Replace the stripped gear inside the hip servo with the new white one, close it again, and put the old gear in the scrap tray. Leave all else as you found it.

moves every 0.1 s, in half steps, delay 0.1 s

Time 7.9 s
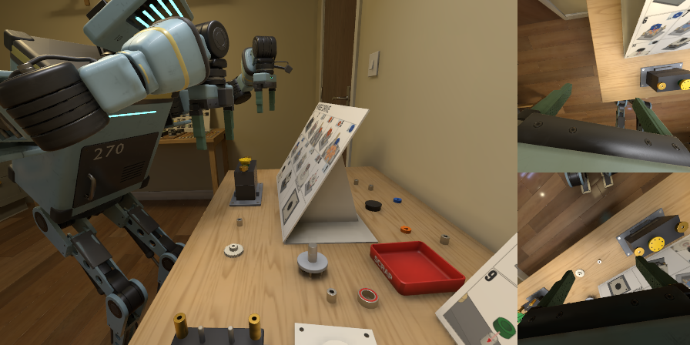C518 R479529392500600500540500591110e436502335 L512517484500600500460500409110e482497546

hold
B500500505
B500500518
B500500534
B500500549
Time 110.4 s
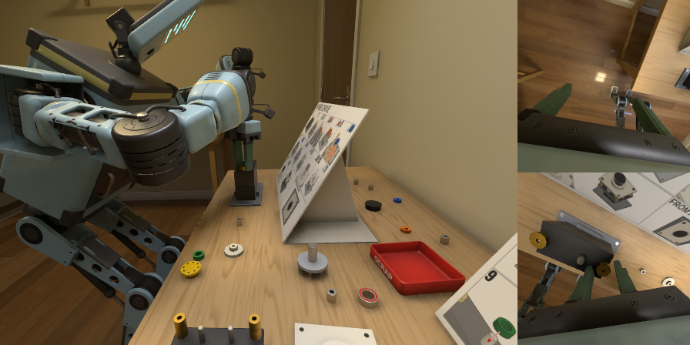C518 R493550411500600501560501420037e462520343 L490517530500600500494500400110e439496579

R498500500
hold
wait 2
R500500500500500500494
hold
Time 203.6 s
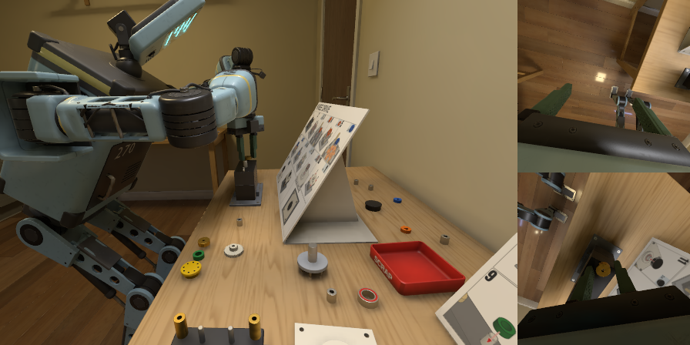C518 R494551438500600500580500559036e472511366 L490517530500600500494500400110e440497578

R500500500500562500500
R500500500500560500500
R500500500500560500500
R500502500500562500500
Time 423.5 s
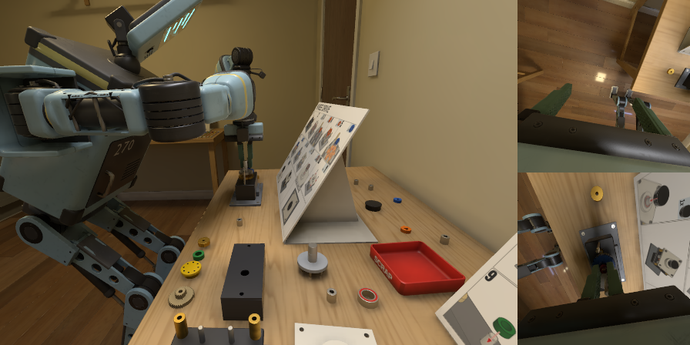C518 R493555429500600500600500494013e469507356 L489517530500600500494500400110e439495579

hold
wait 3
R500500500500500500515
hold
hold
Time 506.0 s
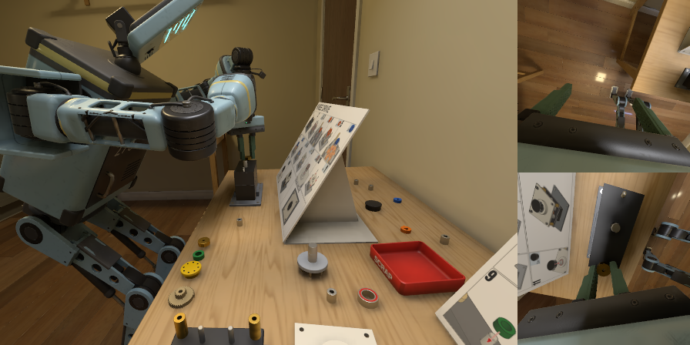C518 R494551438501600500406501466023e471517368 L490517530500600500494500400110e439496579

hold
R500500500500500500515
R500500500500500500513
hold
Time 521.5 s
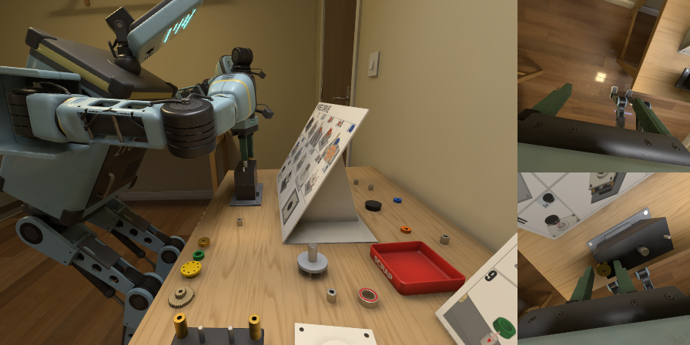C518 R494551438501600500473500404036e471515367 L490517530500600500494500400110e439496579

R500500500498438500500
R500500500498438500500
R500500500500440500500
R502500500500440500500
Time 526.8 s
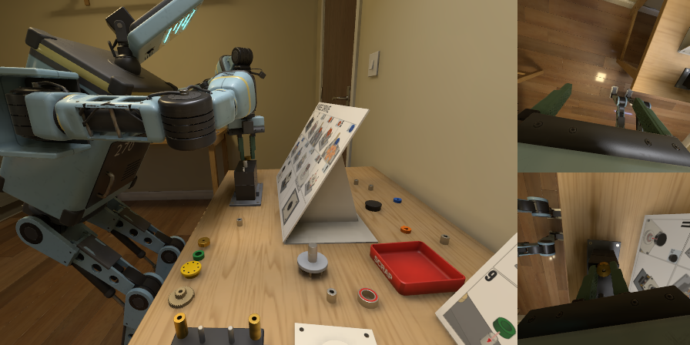C518 R494551438501600500597499523023e471512366 L490517530500600500494500400110e439496579

R500500500500532500500
R500500500500532500500
R500500500500530500500
R500500500500530500500
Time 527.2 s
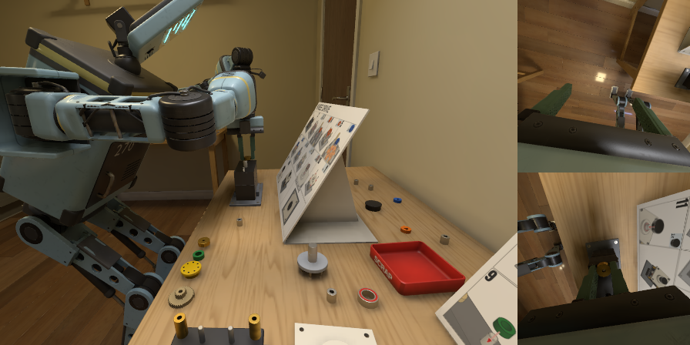C518 R494551438501600500600499500023e471512366 L490517530500600500494500400110e439496579

R500500500500530500500
R500500500500530500500
R500500500500530500500
R500500500500530500500
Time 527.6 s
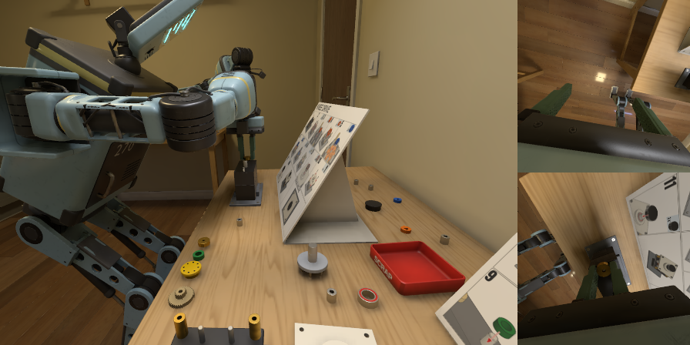C518 R494551438501600500597499477023e471512367 L490517530500600500494500400110e439496579

R500500500500530500500
R500500500502532500500
R500500500502532500500
R500500500500530500500
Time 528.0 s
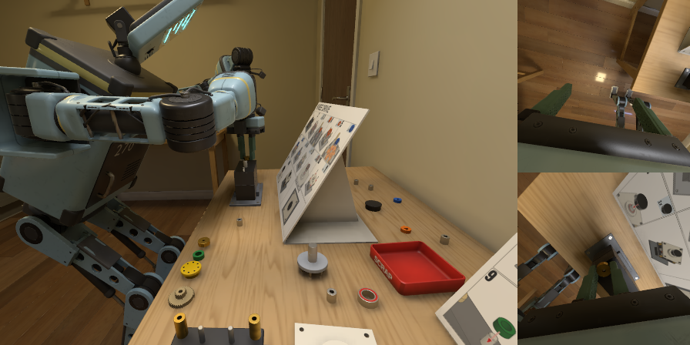C518 R494551438501600500589499455023e471513367 L490517530500600500494500400110e439496579

R500500500500530500500
R500500500500530500500
R500500500500528500500
R500500500500516500500
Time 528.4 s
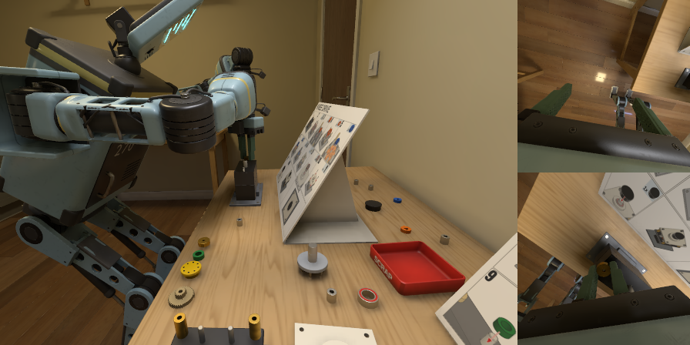C518 R494551438501600500575499434023e471513367 L490517530500600500494500400110e439496579

hold
hold
R500500500500508500500
R500500500500534500500
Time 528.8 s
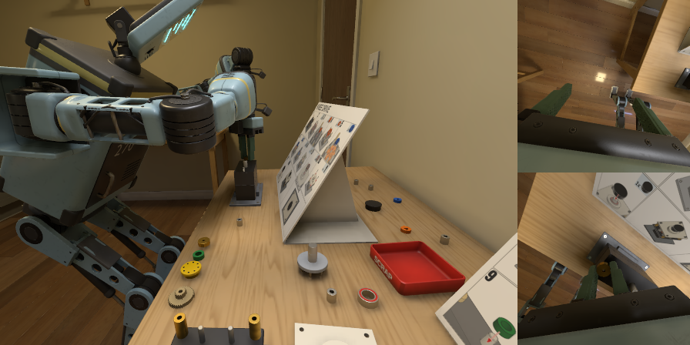C518 R494551438501600500571499430023e471513367 L490517530500600500494500400110e439496579

R500500500500560500500
R500500500502572500500
R500500500502574500500
R500500500500574500500
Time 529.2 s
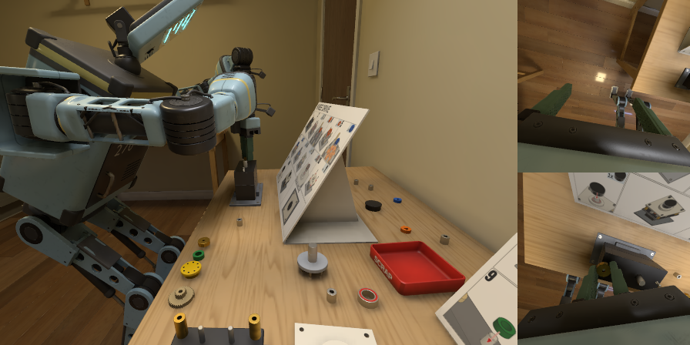C518 R494551438501600500541499409023e471514367 L490517530500600500494500400110e439496579

R500500500500574500500
R500500500502574500500
R500500500502574500500
R500500500502574500500
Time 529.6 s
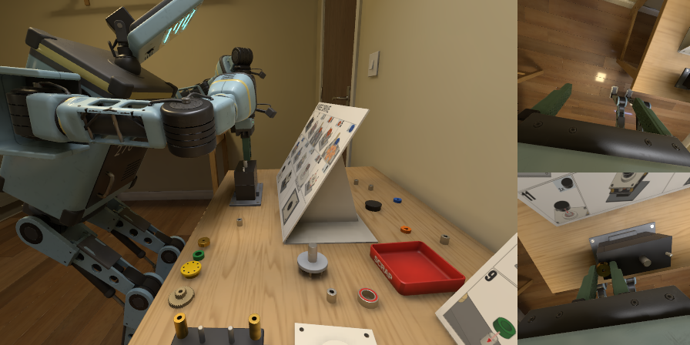C518 R494551438501600500486500401023e471515367 L490517530500600500494500400110e439496579

R500500500500574500500
R500500500502574500500
R500500500502574500500
R500500500500574500500
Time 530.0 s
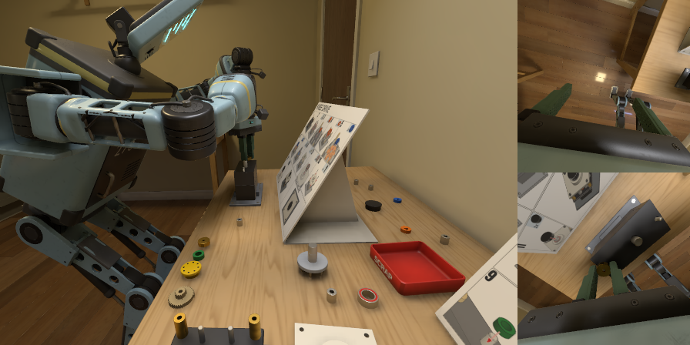C518 R494551438501600500436500423023e471517367 L490517530500600500494500400110e439496579

R500500500500574500500
R500500500502566500500
R500500500502540500500
hold
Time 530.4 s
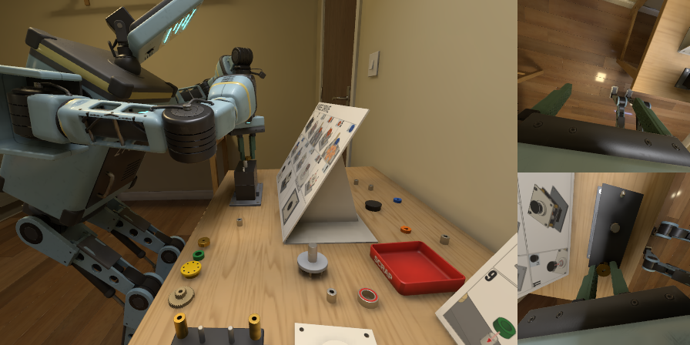C518 R494551438501600500406501467023e471518368 L490517530500600500494500400110e439496579

hold
R500500500500500500514
hold
hold
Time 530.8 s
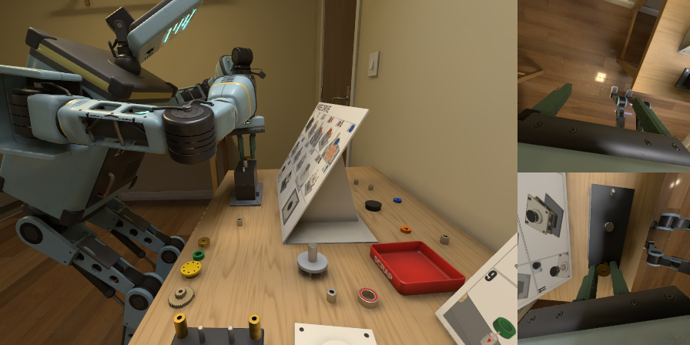C518 R494551438501600500404501473027e471518368 L490517530500600500494500400110e439496579

hold
hold
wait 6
R500500500500494500500
R500500500500472500500
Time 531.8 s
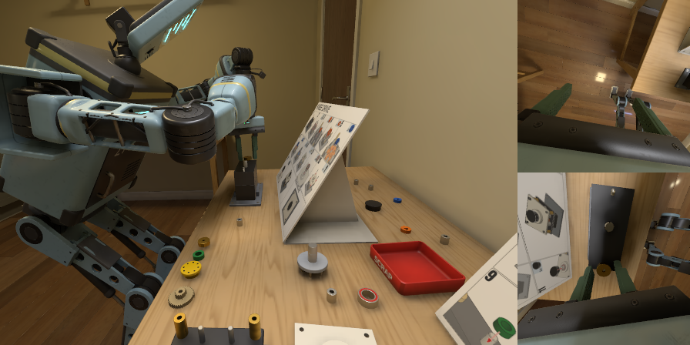C518 R494551438501600500404501472037e471518368 L490517530500600500494500400110e439496579

R500500500500450500500
R500500500500440500500
R500500500500438500500
R500500500498438500500
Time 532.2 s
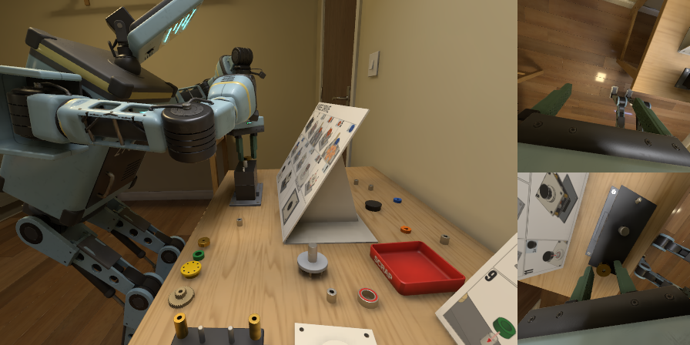C518 R494551438501600500421501439037e471517367 L490517530500600500494500400110e439496579

R500500500498438500500
R500500500500438500500
R500500500500440500500
R500500500500440500500
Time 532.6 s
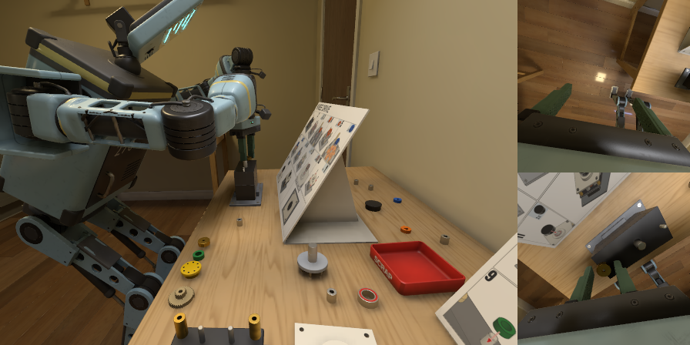C518 R494551438500600500457500410037e471516367 L490517530500600500494500400110e439496579

R500500500500438500500
R500500500500438500500
R500500500500438500500
R500500500498440500500
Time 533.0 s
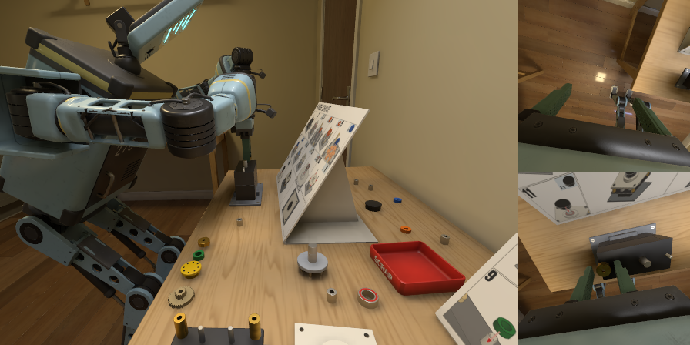C518 R494551438500600500502500400037e471515367 L490517530500600500494500400110e439496579

R500500500498440500500
R500500500500438500500
R502498500500438500500
R502498500500440500500
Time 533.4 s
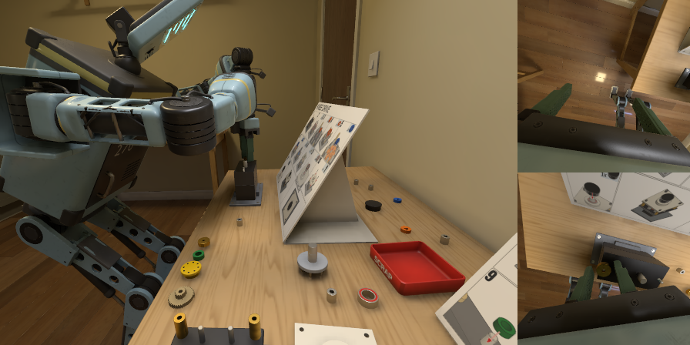C518 R494551438500600499546499411037e471514367 L490517530500600500494500400110e439496579

R500500502500440500500
R498502500500438500500
R498500500500438500500
R500500500500438500500
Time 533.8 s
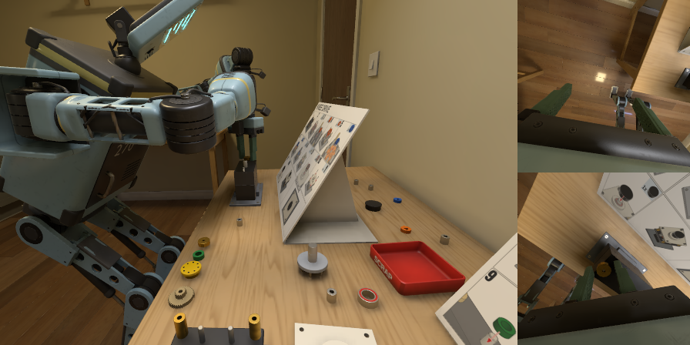C518 R494551438501600499584499446037e471513367 L490517530500600500494500400110e439496579

R500500500500438500500
R500500500498440500500
R500500500498440500500
R500500500500438500500
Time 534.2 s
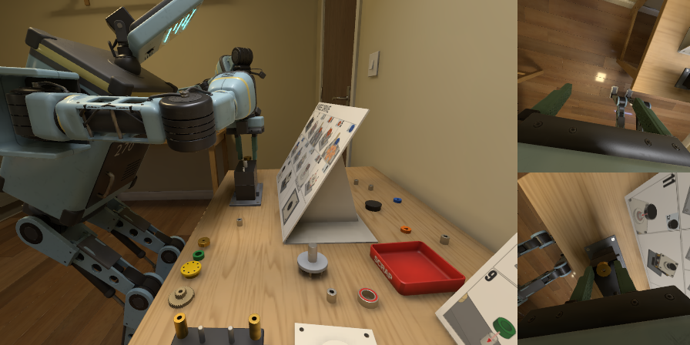C518 R494551438501600499599499484037e471513367 L490517530500600500494500400110e439496579

R500500500500438500500
R500500500500444500500
R500500500500468500500
R502500498500490500500
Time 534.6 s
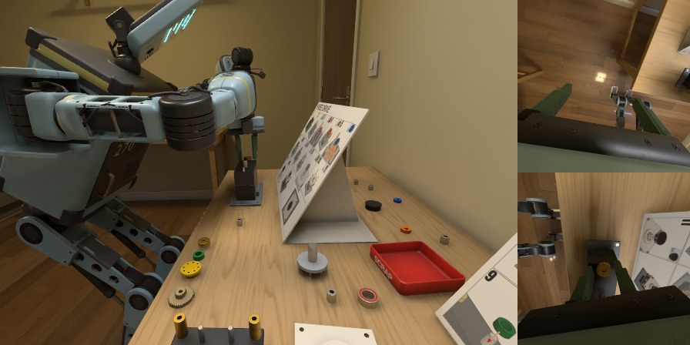C518 R494551438501600500597499526037e471512366 L490517530500600500494500400110e439496579

hold
R500500500
hold
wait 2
R500500500500500500495
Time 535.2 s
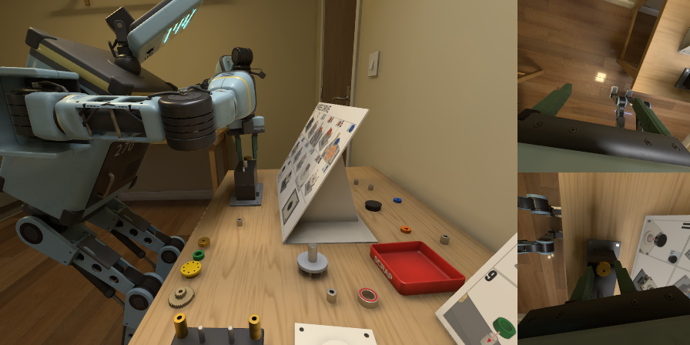C518 R494551438501600500596499527037e471512366 L490517530500600500494500400110e439496579

hold
R500500500500500500495
R500500500500500500495
R500500500500500500495
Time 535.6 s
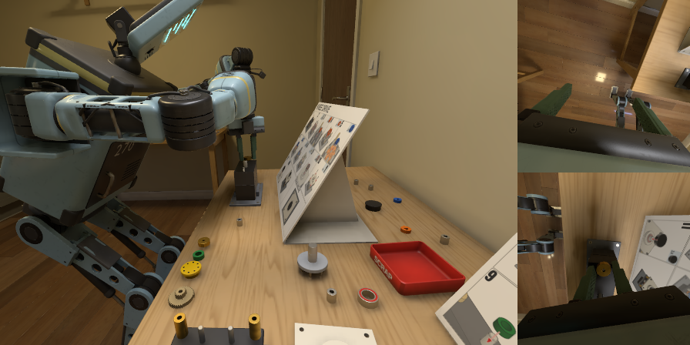C518 R494551438501600500596499527027e471512366 L490517530500600500494500400110e439496579

R500500500500500500495
R500500500500500500495
hold
hold
R500500500500500500495
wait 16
R500500500500508500500
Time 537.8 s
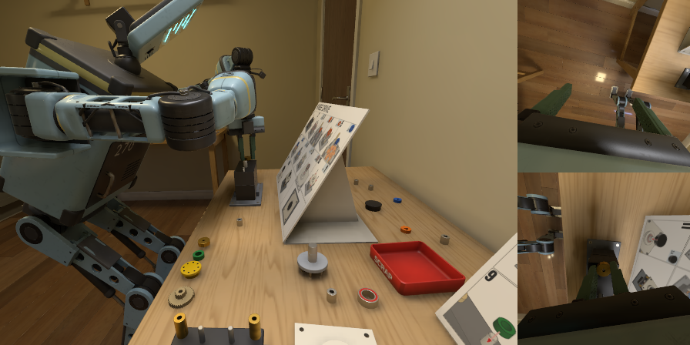C518 R494551438501600500596499527023e471512366 L490517530500600500494500400110e439496579

R500500500500536500500
R500500500500564500500
R500500500500578500500
R500500500502580500500
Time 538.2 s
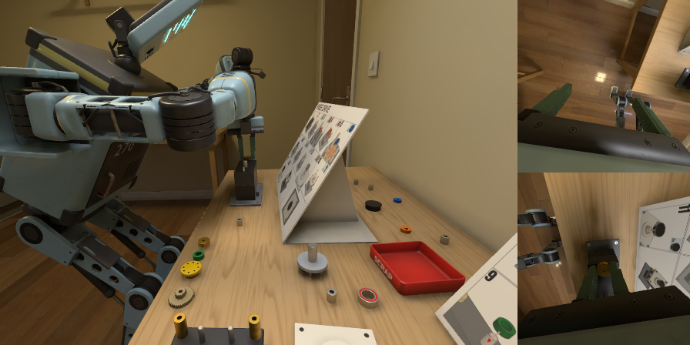C518 R494551438501600499600499495023e471512367 L490517530500600500494500400110e439496579

R500500502502580500500
R500500502502574500500
R500500500500556500500
R500500500500494500500
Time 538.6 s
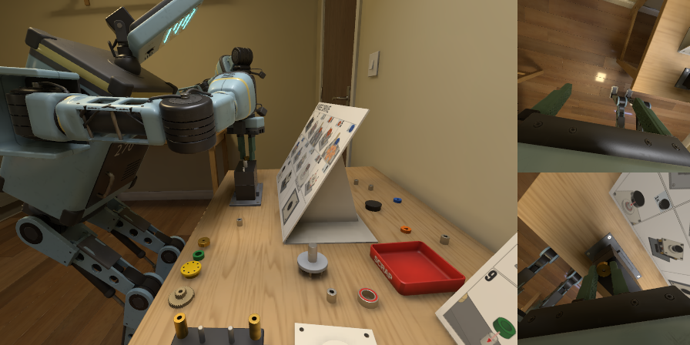C518 R494551438501600500585499448023e471513367 L490517530500600500494500400110e439496579

hold
hold
hold
hold
R500500500500500500515
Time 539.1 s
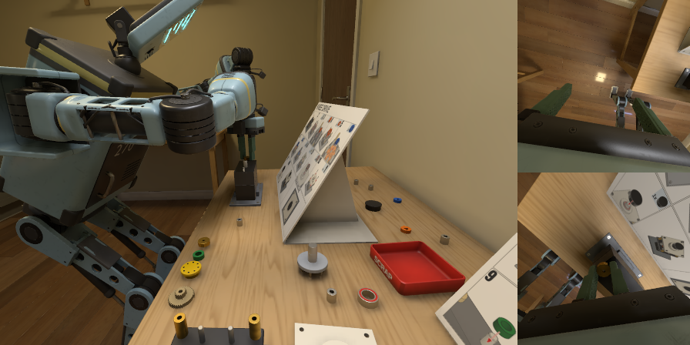C518 R494551438501600500586499449023e471513367 L490517530500600500494500400110e439496579

R500500500500500500513
hold
hold
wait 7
R500500500500490500500
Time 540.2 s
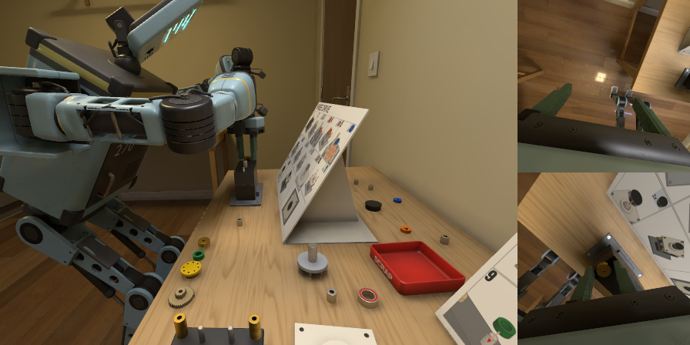C518 R494551438501600500586499449036e471513367 L490517530500600500494500400110e439496579

R500500500500466500500
R500500500500448500500
R500500500500440500500
R500500500498438500500
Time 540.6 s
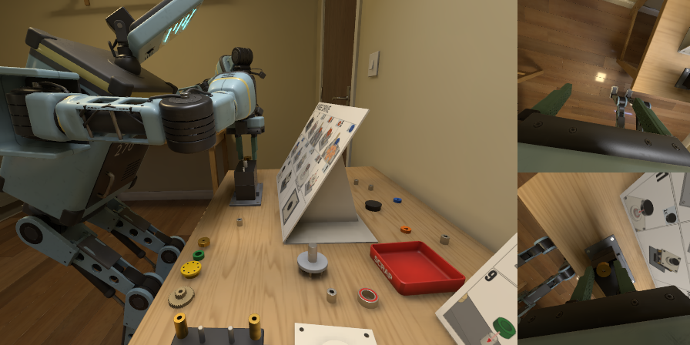C518 R494551438501600500597499475036e471513366 L490517530500600500494500400110e439496579

R500500500498438500500
R500500500500438500500
R500500498500440500500
R500500498500440500500
